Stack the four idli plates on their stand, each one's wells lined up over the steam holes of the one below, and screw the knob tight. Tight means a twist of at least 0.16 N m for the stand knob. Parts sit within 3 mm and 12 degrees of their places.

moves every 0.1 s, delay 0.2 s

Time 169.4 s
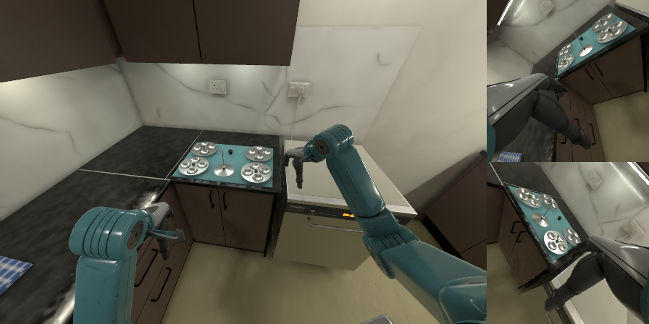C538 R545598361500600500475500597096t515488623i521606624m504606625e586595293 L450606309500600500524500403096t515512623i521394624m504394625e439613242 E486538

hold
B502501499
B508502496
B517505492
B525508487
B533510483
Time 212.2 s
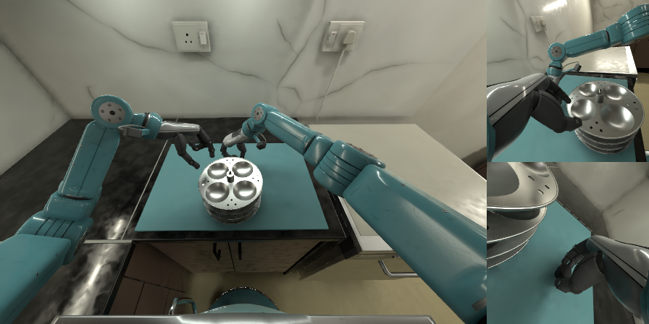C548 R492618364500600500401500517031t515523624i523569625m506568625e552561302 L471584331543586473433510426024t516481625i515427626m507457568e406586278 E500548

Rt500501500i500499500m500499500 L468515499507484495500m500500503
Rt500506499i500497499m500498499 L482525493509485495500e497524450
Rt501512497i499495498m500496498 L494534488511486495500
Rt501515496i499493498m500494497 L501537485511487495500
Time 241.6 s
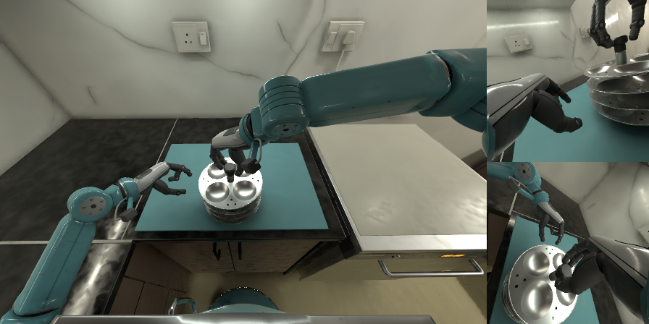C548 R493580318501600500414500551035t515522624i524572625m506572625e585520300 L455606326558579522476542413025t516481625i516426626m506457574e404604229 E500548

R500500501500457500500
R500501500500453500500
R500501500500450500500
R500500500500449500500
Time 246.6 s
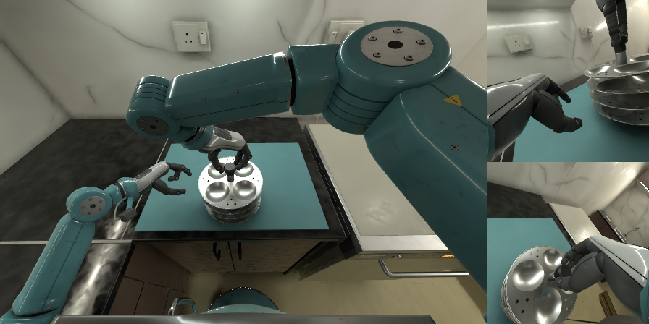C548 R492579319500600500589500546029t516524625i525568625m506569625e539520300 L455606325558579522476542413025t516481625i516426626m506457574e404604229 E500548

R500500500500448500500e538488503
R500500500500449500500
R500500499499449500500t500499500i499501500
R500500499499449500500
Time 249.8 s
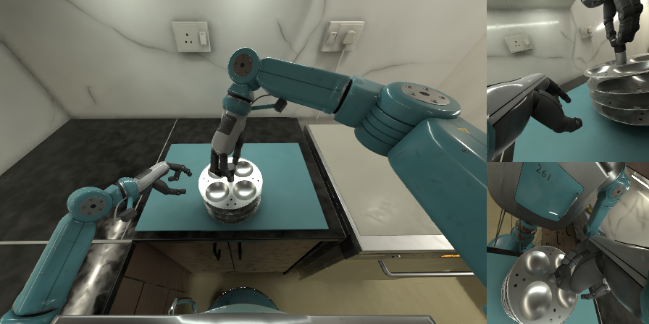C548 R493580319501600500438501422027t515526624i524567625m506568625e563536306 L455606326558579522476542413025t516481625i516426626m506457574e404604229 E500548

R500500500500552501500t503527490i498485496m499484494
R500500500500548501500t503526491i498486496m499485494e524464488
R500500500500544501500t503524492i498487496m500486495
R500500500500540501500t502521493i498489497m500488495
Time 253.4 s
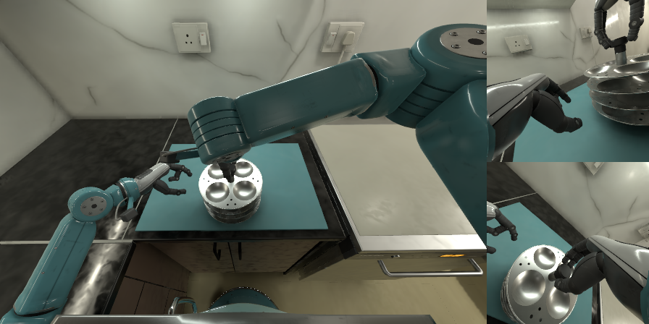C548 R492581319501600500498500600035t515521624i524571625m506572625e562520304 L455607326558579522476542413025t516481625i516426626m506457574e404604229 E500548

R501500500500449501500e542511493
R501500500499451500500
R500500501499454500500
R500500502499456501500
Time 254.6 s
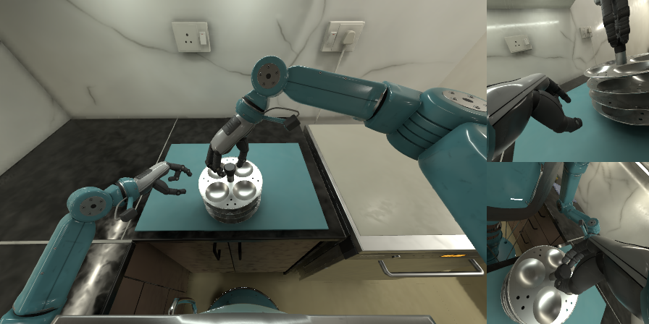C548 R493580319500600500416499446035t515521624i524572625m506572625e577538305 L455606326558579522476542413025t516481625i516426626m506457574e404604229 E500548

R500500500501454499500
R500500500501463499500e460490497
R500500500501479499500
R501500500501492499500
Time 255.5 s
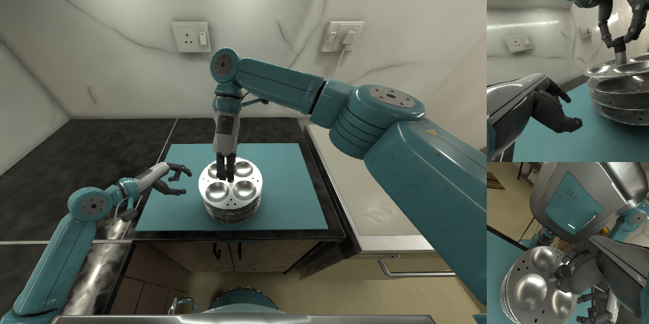C548 R493580319499600500482499402035t515521624i524572625m506572625e551537306 L455606326558579522476542413025t516481625i516426626m506457574e404604229 E500548

R500500500500531500500t501500500i500495500m500495500
R501500500500542501500t501499500i500495500m500499500
R501500500500548500500t501507499i499498500m500497499e551497498
R500501501500551500500t501518496i499495498m500493497
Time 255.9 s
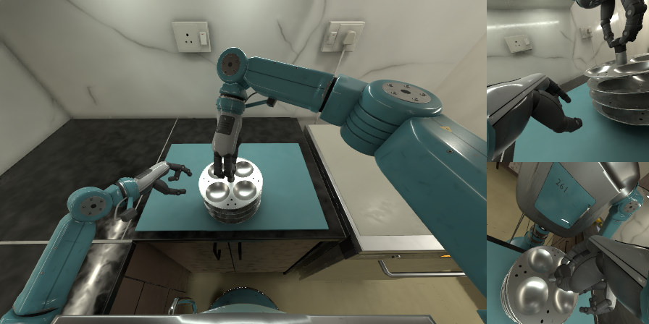C548 R493580319500600500460500408028t514525625i524567625m506567626e558536306 L455606326558579522476542413025t516481625i516426626m506457574e404604229 E500548

R500501501500552501500t502525492i498490496m500488495e547487491
R500501501500551501500t502525492i498488496m500487495
R500502501500549501500t502525491i498487496m499485494e528469488
R500502501500545501500
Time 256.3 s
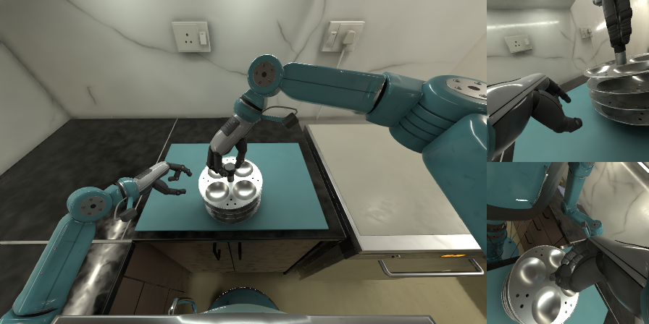C548 R493580319501600500409501458024t516527624i524565625m506567626e578533304 L455606326558579522476542413025t516481625i516426626m506457574e404604229 E500548

R500502501500540501500
R500502501500537500500t501524492
R500503501500537500500e495484497
R500503501500538500500e492501503
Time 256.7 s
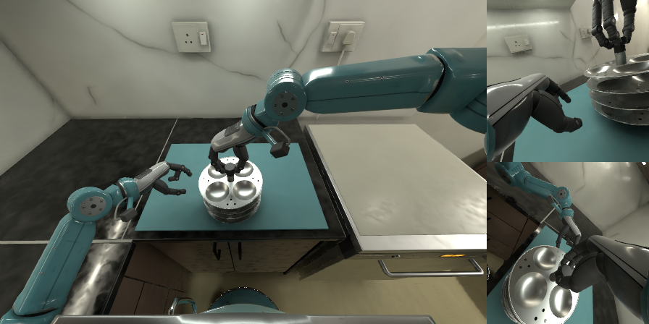C548 R493580319500600500402500522023t516528624i524565625m506567625e586519300 L455606326558579522476542413025t516481625i516426626m506457574e404604229 E500548

R501502502500541500500
R501502502500546499500
R501502501501548499500
R501502501501544499500
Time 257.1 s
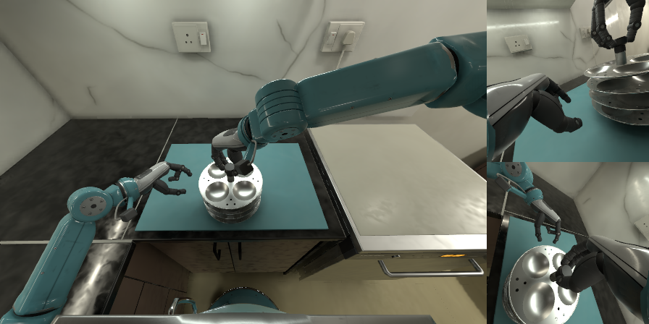C548 R492581319499600499429500570023t515528624i525564625m506567625e581515300 L455606326558579522476542413025t516481625i516426626m506457574e404604229 E500548

R502502501501539499500
R502502501500535499500e466497501
R502502501500531499500
R502502500500528499500
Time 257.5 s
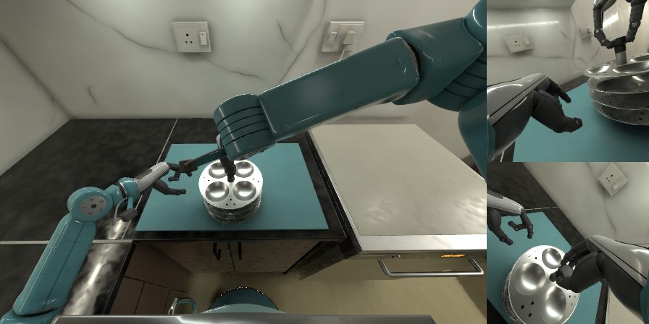C548 R492581319500600500484500599023t514528624i525564625m506567625e567512302 L455606326558579522476542413025t516481625i516426626m506457574e404604229 E500548

R502502499500524499500
R501502499500520499500t506524492i497489497
R501502498500515499500e484499498
R500502498500508500500
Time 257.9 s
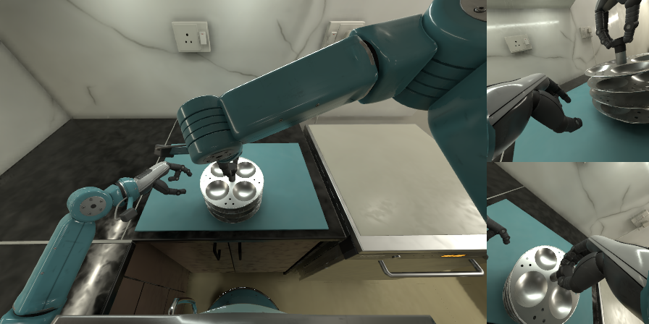C548 R492580319500600500524500597023t511528624i525564625m506568625e556512301 L455606326558579522476542413025t516481625i516426626m506457574e404604229 E500548

Rt509524492
R500502498
hold
Rt505514497i499494498m500491497
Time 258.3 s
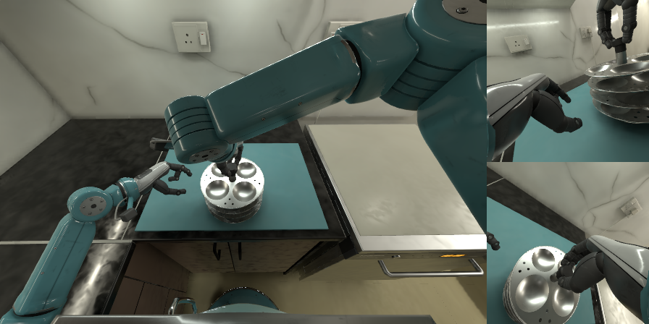C548 R492581320500600501537499593023t511528624i524564625m506569626e553512301 L455606326558579522476542413025t516481625i516426626m506457574e404604229 E500548

Rt500501500i500499500m500499500 L499499499
R500501498t500499500i500501500m500501500 L497497499
Rt500499500i500502500m500501500 L496495499
R500498499t500498500i499502500m500501500 L494494499
R500492499t500497500i499502500m500502500 L492492498
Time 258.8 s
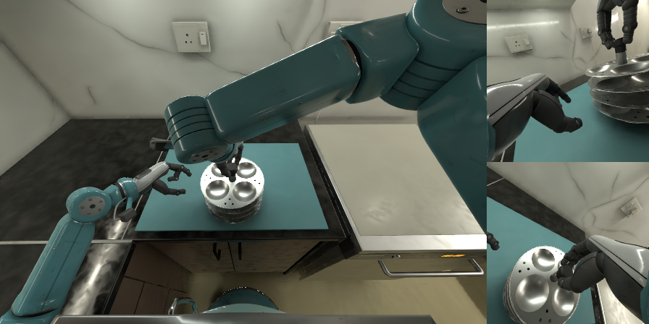C548 R492581320500600501537499593026t510527624i525565625m506570626e553512301 L454606325558579522476542413025t516481625i516426626m506457574e404604229 E500548

R502482499t502492500i499508500m500507499 L490490497
R507472499500498500500t503487500i499515499m500513498 L489488497
R518470498500495500500t503486500i500516499m500513499 L488488497
R535478497500490499500t503490500i500510500m500506500 L490490497
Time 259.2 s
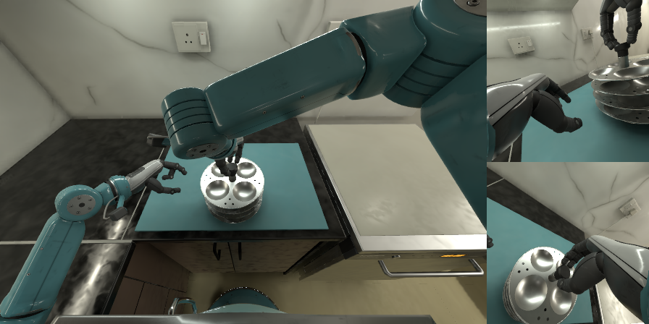C548 R493577319500600501537500593033t511523624i524570625m506574626e554510300 L451602325558579522476542413025t516481625i516426626m506457574e401602229 E500548

R545486495499487499500 L492492498
R545490495499486500500e559496489 L493493499
R537493496500488500500i500499500e549498487 L494494499
R525495498500493500500 L496496499
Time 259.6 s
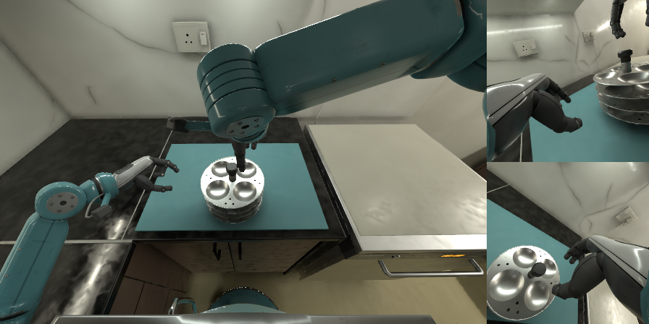C548 R505567318500600500525500597060t515510624i524585625m506585625e571505298 L447598324558579522476542413025t516481625i516426626m506457574e398600228 E500548

R513497499500496500500
R505499500 L499500500
hold
hold
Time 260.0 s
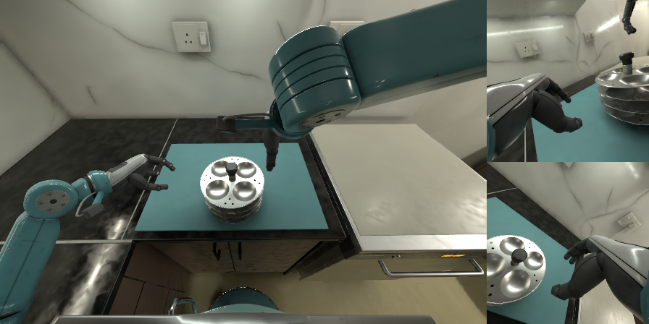C548 R517565317499600501512499599060t515509624i524584625m506585625e587505294 L445596323558579522476542413025t516481625i516426626m506457574e396599228 E500548

hold
hold
hold
hold
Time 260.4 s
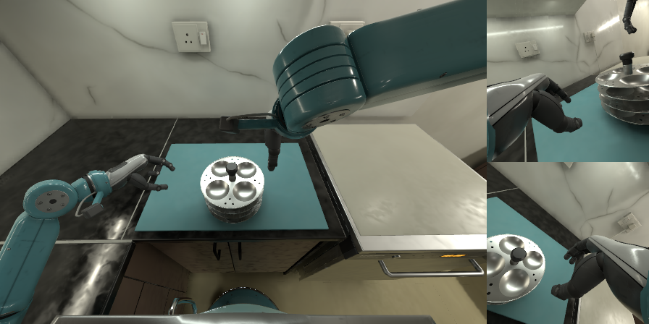C548 R517565317500600501512499599060t515509624i524584625m506585625e587505294 L445596323558579522476542413025t516481625i516426626m506457574e396599228 E500548

hold
hold
hold
hold
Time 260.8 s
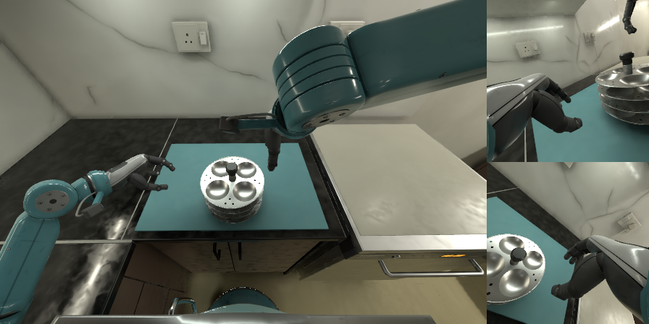C548 R517565317500600501512499599060t515509624i524584625m506585625e587505294 L445596323558579522476542413025t516481625i516426626m506457574e396599228 E500548

done
